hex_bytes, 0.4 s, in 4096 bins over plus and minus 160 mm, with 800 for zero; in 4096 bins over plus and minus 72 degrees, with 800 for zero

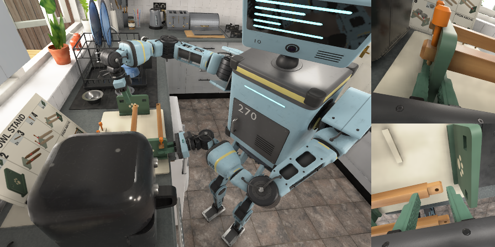R -256 547 816, 21 98 3, -15 0 99, 45. L -77 649 571, -97 22 -13, -15 -8 99, 14. Base. Camera 708, 3 65 76, 100 -5 0

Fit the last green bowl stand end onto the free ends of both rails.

80D85F8058008008009867FF7FF7FA800800800FF6800800800
